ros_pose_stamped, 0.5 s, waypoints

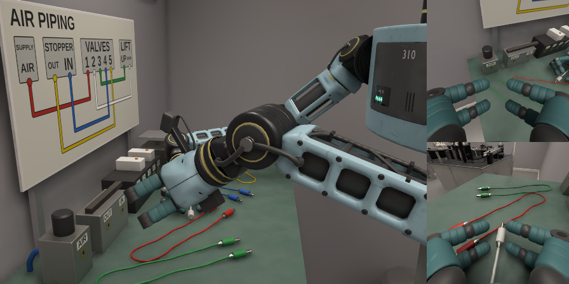R 519 -90 21, -14 90 -41, 99 15 0, 21, tips 19 -19 109, 19 18 109, -19 19 109, -19 -19 109. L 599 171 152, 65 -50 -58, -61 -79 1, 22, tips 19 19 109, 19 -19 109, -19 -19 109, -19 19 109. Base. Camera 561 695 380, -11 -96 -25, -99 11 0
right_pose: {position: {x: 0.5187, y: -0.0895, z: 0.0205}, orientation: {x: -0.548, y: -0.635, z: -0.354, w: 0.414}}
right_gripper: {position: 0.0210}
right_thumb: {thumb_x: 0.0186, thumb_y: -0.0188, thumb_z: 0.1090}
right_index: {index_x: 0.0186, index_y: 0.0185, index_z: 0.1092}
right_middle: {middle_x: -0.0186, middle_y: 0.0191, middle_z: 0.1089}
right_ring: {ring_x: -0.0186, ring_y: -0.0190, ring_z: 0.1091}
left_pose: {position: {x: 0.5994, y: 0.1710, z: 0.1519}, orientation: {x: 0.840, y: -0.285, z: 0.435, w: 0.151}}
left_gripper: {position: 0.0218}
left_thumb: {thumb_x: 0.0186, thumb_y: 0.0192, thumb_z: 0.1091}
left_index: {index_x: 0.0186, index_y: -0.0189, index_z: 0.1094}
left_middle: {middle_x: -0.0186, middle_y: -0.0189, middle_z: 0.1091}
left_ring: {ring_x: -0.0186, ring_y: 0.0191, ring_z: 0.1090}
base: {forward: 0.0000, left: 0.0000, turn_left: 0.000}

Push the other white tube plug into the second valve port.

right_pose: {position: {x: 0.5176, y: -0.0853, z: 0.0163}, orientation: {x: -0.528, y: -0.653, z: -0.343, w: 0.422}}
right_gripper: {position: 0.0213}
right_thumb: {thumb_x: 0.0186, thumb_y: -0.0190, thumb_z: 0.1090}
right_index: {index_x: 0.0186, index_y: 0.0187, index_z: 0.1091}
right_middle: {middle_x: -0.0186, middle_y: 0.0194, middle_z: 0.1088}
right_ring: {ring_x: -0.0186, ring_y: -0.0194, ring_z: 0.1089}
left_pose: {position: {x: 0.5995, y: 0.1711, z: 0.1517}, orientation: {x: 0.840, y: -0.285, z: 0.435, w: 0.151}}
left_gripper: {position: 0.0219}
left_thumb: {thumb_x: 0.0186, thumb_y: 0.0190, thumb_z: 0.1090}
left_index: {index_x: 0.0186, index_y: -0.0189, index_z: 0.1093}
left_middle: {middle_x: -0.0186, middle_y: -0.0188, middle_z: 0.1091}
left_ring: {ring_x: -0.0186, ring_y: 0.0197, ring_z: 0.1094}
base: {forward: 0.0001, left: 0.0000, turn_left: 0.000}
